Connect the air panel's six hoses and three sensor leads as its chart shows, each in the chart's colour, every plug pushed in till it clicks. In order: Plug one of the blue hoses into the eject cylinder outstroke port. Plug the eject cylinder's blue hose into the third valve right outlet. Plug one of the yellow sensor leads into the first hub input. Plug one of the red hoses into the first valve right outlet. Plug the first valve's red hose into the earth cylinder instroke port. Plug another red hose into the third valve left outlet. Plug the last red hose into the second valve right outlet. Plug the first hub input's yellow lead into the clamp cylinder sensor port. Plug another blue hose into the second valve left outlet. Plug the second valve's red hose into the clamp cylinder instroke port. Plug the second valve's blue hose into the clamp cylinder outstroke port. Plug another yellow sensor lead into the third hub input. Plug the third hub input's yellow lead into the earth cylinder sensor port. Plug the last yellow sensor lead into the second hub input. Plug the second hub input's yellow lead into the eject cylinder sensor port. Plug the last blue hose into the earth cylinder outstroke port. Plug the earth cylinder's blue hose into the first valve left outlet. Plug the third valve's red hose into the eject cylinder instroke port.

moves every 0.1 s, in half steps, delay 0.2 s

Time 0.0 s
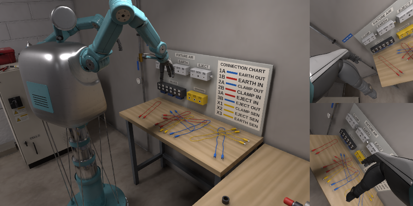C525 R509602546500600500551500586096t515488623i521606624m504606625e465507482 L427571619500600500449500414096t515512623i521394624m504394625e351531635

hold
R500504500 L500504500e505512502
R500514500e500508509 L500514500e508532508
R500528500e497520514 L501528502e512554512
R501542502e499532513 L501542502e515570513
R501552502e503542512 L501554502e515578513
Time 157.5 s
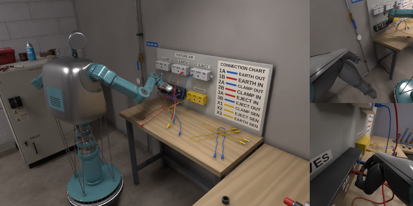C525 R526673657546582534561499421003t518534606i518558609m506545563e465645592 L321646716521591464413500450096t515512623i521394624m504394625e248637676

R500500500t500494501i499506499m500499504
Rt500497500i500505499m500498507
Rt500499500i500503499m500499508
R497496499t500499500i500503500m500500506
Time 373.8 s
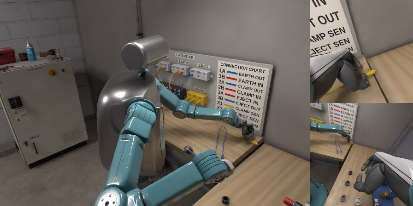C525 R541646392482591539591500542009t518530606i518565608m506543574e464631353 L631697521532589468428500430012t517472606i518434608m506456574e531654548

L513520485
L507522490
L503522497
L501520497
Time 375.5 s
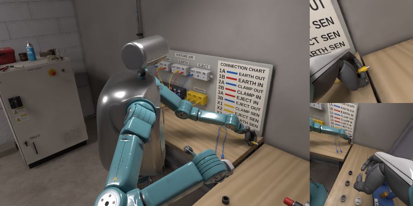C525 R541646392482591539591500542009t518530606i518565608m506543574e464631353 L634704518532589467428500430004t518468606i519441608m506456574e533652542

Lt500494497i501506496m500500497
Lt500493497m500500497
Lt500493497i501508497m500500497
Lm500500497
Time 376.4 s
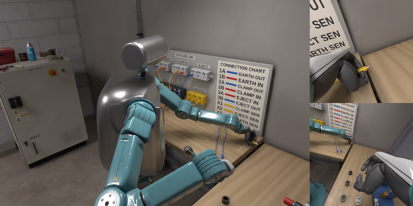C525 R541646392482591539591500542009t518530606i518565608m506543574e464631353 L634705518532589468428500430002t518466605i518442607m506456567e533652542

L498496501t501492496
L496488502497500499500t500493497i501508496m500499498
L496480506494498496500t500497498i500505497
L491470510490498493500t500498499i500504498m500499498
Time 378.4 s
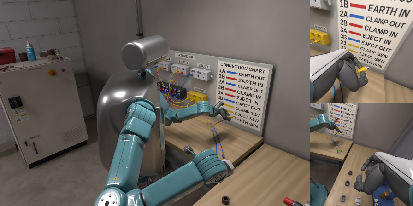C525 R541646392482591539591500542009t518530606i518565608m506543574e464631353 L599664532578562487485498401002t518466606i519442608m506455563e508668553

L486486502499488498500t501493497i502508495
L492494501t501497498i501505497m500500499
Lt500498499i500504498
L500500500
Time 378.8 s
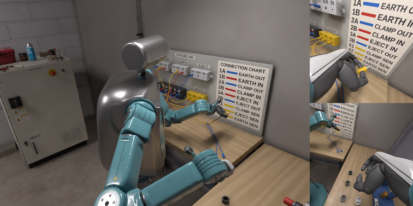C525 R541646392482591539591500542009t518530606i518565608m506543574e464631353 L596661532580560493493497400003t518466606i519442608m506455563e508669550

hold
Li501505497
B496499505
B484494518
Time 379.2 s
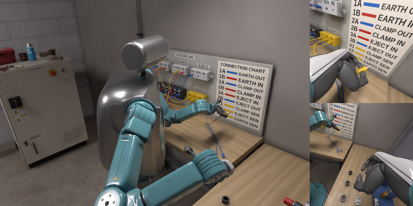C525 R541646392482591539591500542009t518530606i518565608m506543574e464631353 L596661532580560493493497400003t518466606i518442608m506455562e508669550

B470488534
L493496499501500497500 B458484547
B454482552
B458483548
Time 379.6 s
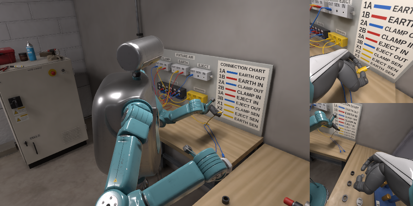C525 R538646395479590537586500550009t518530606i518565608m506543574e464631349 L579660540580560500502497400003t518466606i518442608m506455562e490669550

B469488536
B484494519
hold
hold
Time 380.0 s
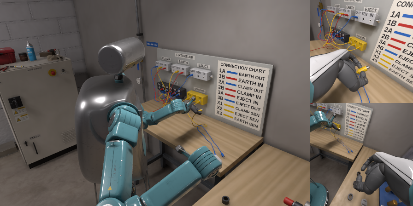C525 R532646398475591534580499560009t518530606i518565608m506543574e465631344 L557660546580559509513497401003t518466606i518442608m506455562e468669546

hold
hold
hold
hold
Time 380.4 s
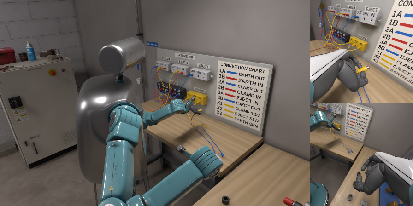C525 R533646398475591534580500560009t518530606i518565608m506543574e465631344 L558660547580560509513497401003t518466606i518442608m506455562e469669547

hold
hold
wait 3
L499494507500496500500
L497488514501492497500
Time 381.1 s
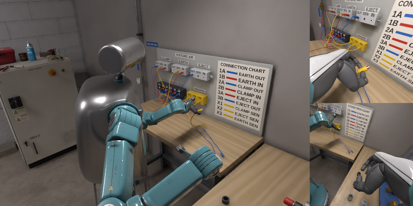C525 R533646398475591534580500560009t518530606i518565608m506543574e465631344 L558660547580560509513497401003t518466606i518442608m506455562e468669546

L498480525502486495500
L496474537501482493500
L495464548501474493500
L493456558502470490500
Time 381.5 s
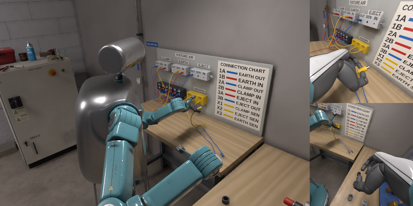C525 R533646398475591534580500560009t518530606i518565608m506543574e465631344 L558657552580557517522498402003t518466606i518442608m506455562e470668546

L493450564504466489500e532482512
L493448569506464489500e536478517
L494448570506464489500e537476514
L494448570506464489500e536474513
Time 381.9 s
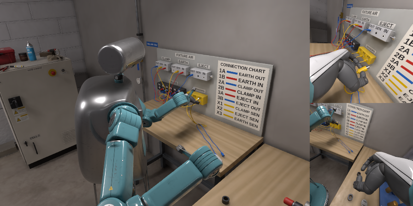C525 R533646398475591534580500560009t518530606i518565608m506543574e465631344 L556646566578550537544497410003t518466606i518442608m506455562e477665548

L495448568506464489500e539472514
L495448568507462490500e540468517
L496448570509462490500
L496448570509464490500
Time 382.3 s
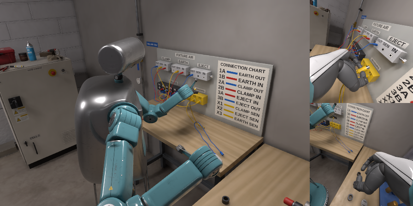C525 R533646398475591534580500560009t518530606i518565608m506543574e465631344 L555635581569543558566496425003t518466606i518442608m506455562e485659551

L496448570509464492500
L495448568510464493500
L497450567508466494500e535458511
L497454563507470495500
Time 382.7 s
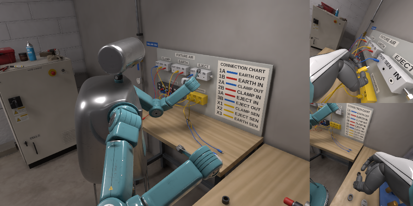C525 R533646398475591534580500560009t518530606i518565608m506543574e465631344 L553624597553534578583496445003t518466606i518442608m506455562e493650555

L498464551502478499500
L500474539498488505500
L502486525491498510500
L504494514486506513500
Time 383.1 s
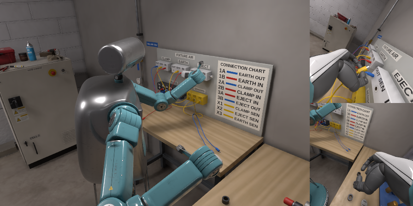C525 R533646398475591534580500560009t518530606i518565608m506543574e465631344 L552616608540533586591497459003t518466606i518442608m506455562e499642557

L506504504479512518500e508494494
L506510499476518519500
L507512497474520520500e508496488
L507510497474520520500e510494487
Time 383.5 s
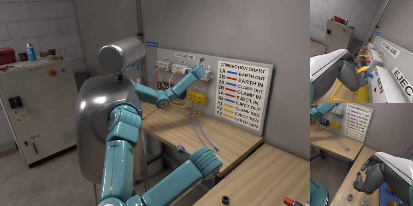C525 R533646398475591534580500560009t518530606i518565608m506543574e465631344 L554617609541549577588501452003t518466606i518442608m506455562e500640557

L507512495475520522500e511492486
L507512497475520522500e511490486
L509512496474520520500e513486485
L509512496474520520500e514482487
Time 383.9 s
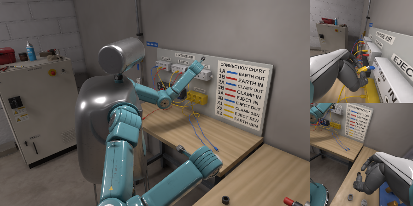C525 R533646398475591534580500560009t518530606i518565608m506543574e465631344 L555620608542568560580504440003t518466606i518442608m506455562e503638554

L507512497476520519500e514482487
L507512497478518519500e514482487
L508510499481516517500e514482492
L506508499484512514500e512484493
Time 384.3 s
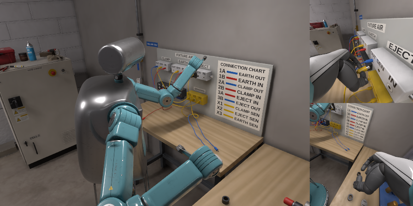C525 R533646398475591534580500560009t518530606i518565608m506543574e465631344 L557623607538583541570503428003t518466606i518442608m506455562e506635552

L504506498489508509500
L502504499493506505500
L502502499
L500500500498500501500
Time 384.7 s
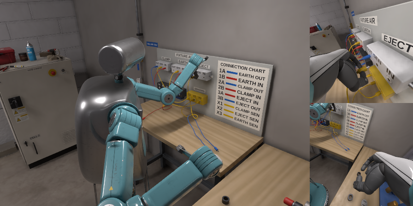C525 R533646398475591534580500560009t518530606i518565608m506543574e465631344 L557625606534589531564502423003t518466606i518442608m506455562e507632551

hold
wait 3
L501500502
L507502506501500502500
L511502510499500503500
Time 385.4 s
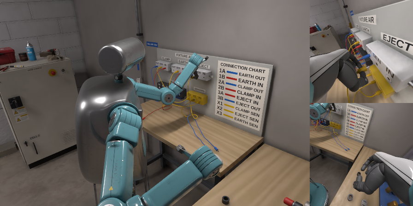C525 R533646398475591534580500560009t518530606i518565608m506543574e465631344 L557625606534589530564501423003t518466606i518442608m506455562e508632551

L517502514497500503500
L517502514495500504500
L515502513
L511502510
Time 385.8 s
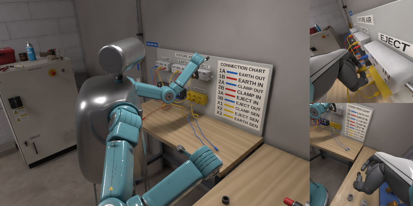C525 R533646398475591534580500560009t518530606i518565608m506543574e465631344 L560626608532590529564502423003t518466606i518442608m506455562e509628552

L510500507
L509500505
L507498506502500499500
L505498507504500498500
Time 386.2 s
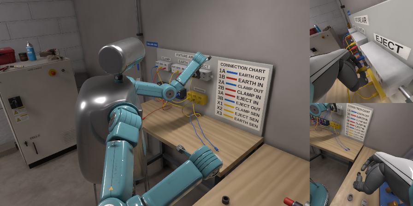C525 R533646398475591534580500560009t518530606i518565608m506543574e465631344 L562626610531591528564502423003t518466606i518442608m506455562e510625553

Lt501496498i501506497m500500501
Lt501495498i501507497
Lt502494497
L503502501t502493497i502508496
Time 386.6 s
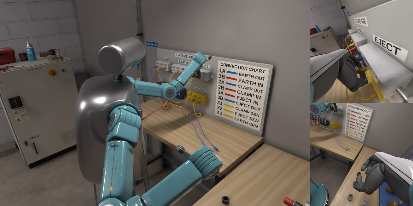C525 R533646398475591534580500560009t518530606i518565608m506543574e465631344 L563626611532590530564502424003t517466606i518442608m506455562e510625553

Lt502492496i502509495
Lt502490495i502511494
L504500500t503483490i503518488m500500501
Lt504478486i505522484
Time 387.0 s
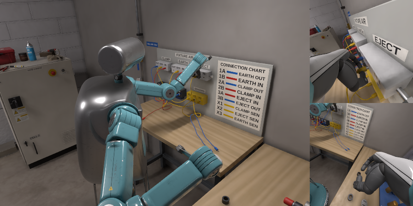C525 R533646398475591534580500560009t518530606i518565608m506543574e465631344 L563626611532590530564502424002t517466606i519442608m506455563e510626553

L504500498
Lt504476486i505523484m500500499
L505500502
L508500503
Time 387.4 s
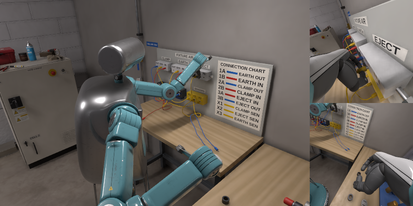C525 R533646398475591534580500560009t518530606i518565608m506543574e465631344 L563626611532590530565502424002t518465605i518443607m506455564e510625552

L511500506
L512502508
L515502509
L517502508
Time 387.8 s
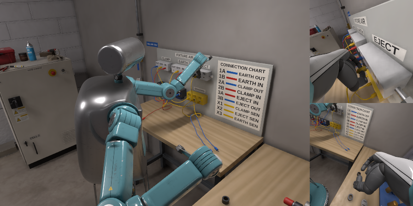C525 R533646398475591534580500560009t518530606i518565608m506543574e465631344 L564626611531590530565502424001t517465606i518442608m506455563e510624553

L517502510
L517502508
L515502509
hold
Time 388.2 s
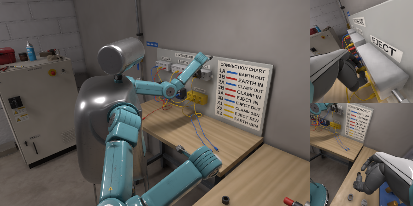C525 R533646398475591534580499560009t518530606i518565608m506543574e465631344 L565626612531590530565502424001t516464605i518442608m506455563e511623553

hold
L514502507
L514502507500502500500
L511502506
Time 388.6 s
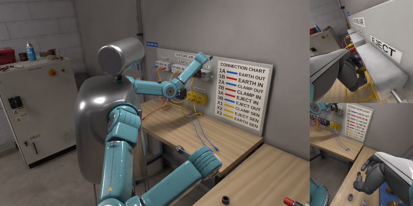C525 R532646398475591534580499560009t518530606i518565608m506543574e465631344 L565626612532590530565502424001t516464605i518442608m506455563e511623553

L508500503
L503500501
L499498498
L497498497t505477485
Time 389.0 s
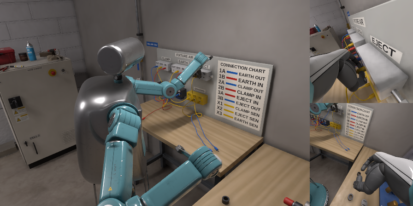C525 R533646398475591534580500560009t518530606i518565608m506543574e465631344 L565626612532590530565502424001t516464605i518442608m506455563e510623553

hold
hold
Lt503480487i505521485
L499498498t502481488i504520487
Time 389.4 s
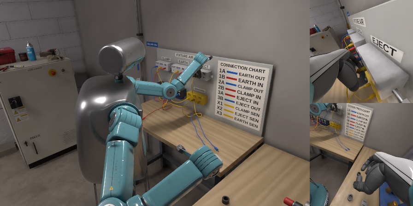C525 R533646398475591534580500560009t518530606i518565608m506543574e465631344 L565626612532590530564502424001t517465606i518442608m506455563e510624553

Lt501489494i502512493
L500500500t500499500i500502500
Lt500501500i500499500
Lt500501500
Lt500502500i500499499
Lt500503500i500498499
Lt500505500i499495499m500501504
Li499495499m500502507
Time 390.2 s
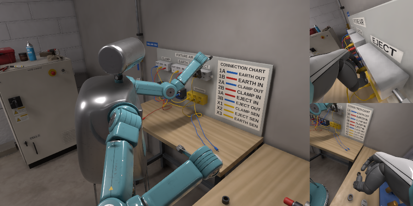C525 R533646398475591534580500560009t518530606i518565608m506543574e465631344 L565626612532590530564502423005t517468606i518440608m506455563e510624553

Lt501500500i500498500m500502508
L500498500t501501500i500498500m500500506
L497494499m500499504
L493488494t500501500m500499503
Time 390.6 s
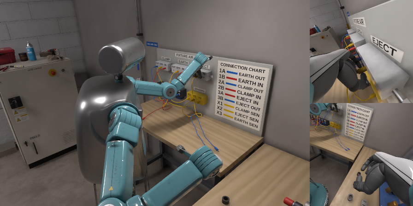C525 R533646398475591534580500560009t518530606i518565608m506543574e465631344 L565626612532590529564502423010t517471606i518435608m506457570e510624553

L492482491
L491482484500504500500
L488486477500508500500
L488496468501514502500
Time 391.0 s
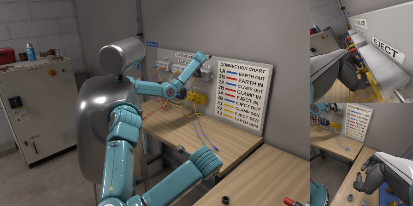C525 R533646398475591534580500560009t518530606i518565608m506543574e465631344 L563623610532590529564502423012t518472606i518434608m506456574e510624552

L491506460499520503500
L496520451499526503500
L499532444499532503500
L501542438499536503500
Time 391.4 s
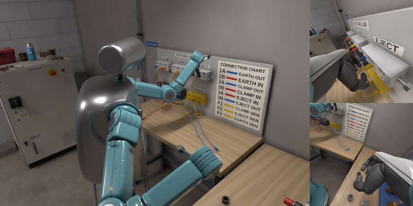C525 R533646398475591534580500560009t518530606i518565608m506543574e465631344 L561623603535590525555503416012t518472606i518434608m506456574e508631549

L502544436497538503500
L503546437497538503500
L503546437499538503500e467550479
L503546437499538503500e464548487
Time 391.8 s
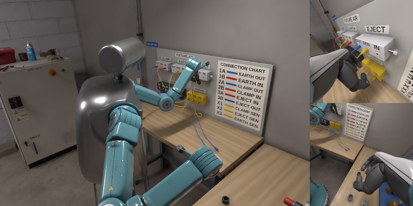C525 R533646398475591534580500560009t518530606i518565608m506543574e465631344 L562631590538591515531503405012t518472606i518434608m506456574e503643542

L503544437497538503500e464544492
L503544437497538503500e464540492
L503544437499540503500e464538487
L503546437499540503500e462536484
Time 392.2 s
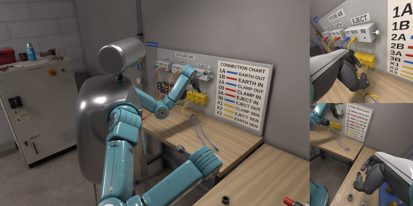C525 R533646398475591534580500560009t518530606i518565608m506543574e465631344 L562641576539592503503502400012t518472606i518434608m506456574e495653540

L505546437499538503500e461532500
L504544435499538503500e462528508
L503546437499538503500e463528501
L505546437499538503500e467526495
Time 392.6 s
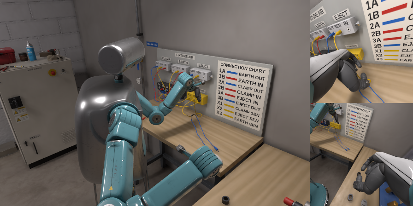C525 R533646398475591534580500560009t518530606i518565608m506543574e465631344 L563650562537593493475502403012t518472606i518434608m506456574e487660539

L505544437499538503500e467520510
L505544437501540502500e468514531
L505546437501540502500e469510544
L505546437499538503500e475504548
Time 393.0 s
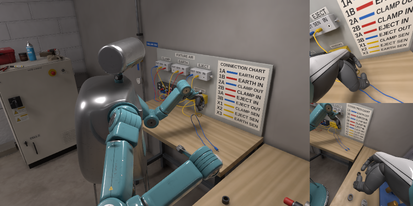C525 R533646398475591534580500560009t518530606i518565608m506543574e465631344 L564660548531594483449502414012t518472606i518434608m506456574e480664542

L505546437499538503500e482498549
L505544437501538502500e486498537
L505544437501538502500
L505544437501538502500
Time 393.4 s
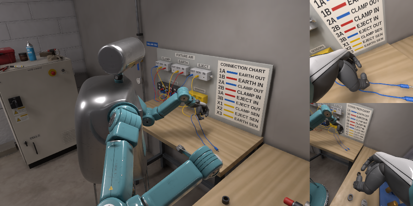C525 R533646398475591534580500560009t518530606i518565608m506543574e465631344 L564670534524594476427501431012t518472606i518434608m506456574e476664551

L505546437501538502500
L505548441501536502500
L505550447500532500500
L504550459500526500500
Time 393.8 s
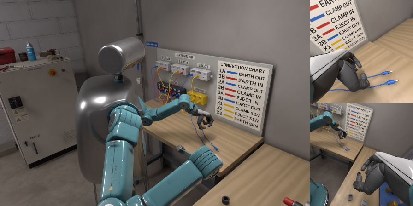C525 R533646398475591534580500560009t518530606i518565608m506543574e465631344 L565679521515595472411501454012t518472606i518434608m506456574e475665550

L502552469500518500500
L500548480500512500500
L500542489
L501532497
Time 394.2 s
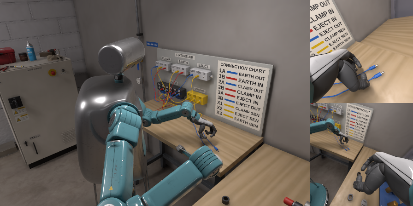C525 R533646398475591534580500560009t518530606i518565608m506543574e465631344 L565690512510595471405500469012t518472606i518434608m506456574e473666549

L500522500
L500514500500500500500
hold
hold
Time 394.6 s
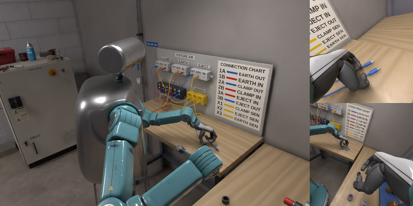C525 R533646398475591534580500560009t518530606i518565608m506543574e465631344 L565696512509595470404500471012t518472606i518434608m506456574e472667548

L500500500
L498506501
L497514499e498500505
L497524499500498500500e499498512
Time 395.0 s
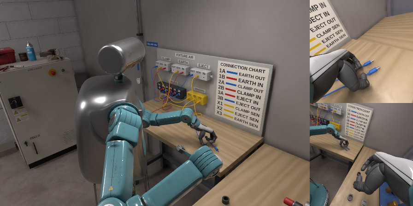C525 R533646398475591534580500560009t518530606i518565608m506543574e465631344 L565697512509595470404500471012t518472606i518434608m506456574e472667548

L498530501e497498508
L499528498e498500505
L501524493e502498504
L503516488
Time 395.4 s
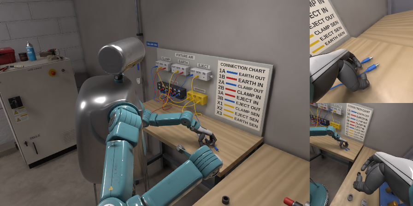C525 R533646398475591534580500560009t518530606i518565608m506543574e465631344 L565703511509595470405500470012t518472606i518434608m506456574e471667550

L505508482
L507504477e512498488
L507502477e516494493
L507502482e515494500
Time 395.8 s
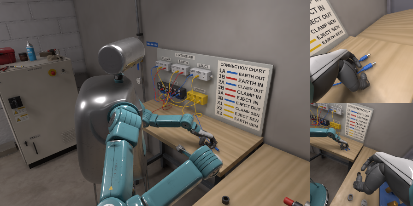C525 R533646398475591534580500560009t518530606i518565608m506543574e465631344 L566705508510595470404500470012t518472606i518434608m506456574e473667548

L504504485e512494501
Le508496503
Li500501500
hold
